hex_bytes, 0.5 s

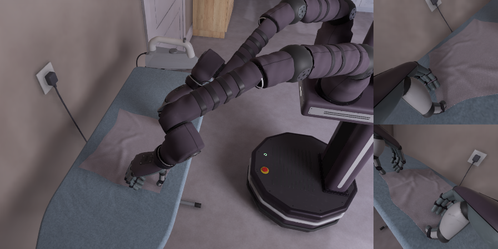R -39 722 721, -4 96 -29, -99 -7 -12, 36, tips 15 16 139, 21 66 140, 4 67 140, -12 68 136, -27 71 121. L -116 720 479, -3 100 0, 97 2 -22, 35, tips 15 -17 140, 21 -67 140, 4 -67 140, -12 -68 136, -27 -70 121. Camera 1622, -1 71 71, 100 1 0

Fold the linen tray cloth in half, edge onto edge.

8097F983D800800800B058017D080A80083880A80080C8178008008008008008007FF7FE846800800800B07800800800800800800800800800800800800800800800
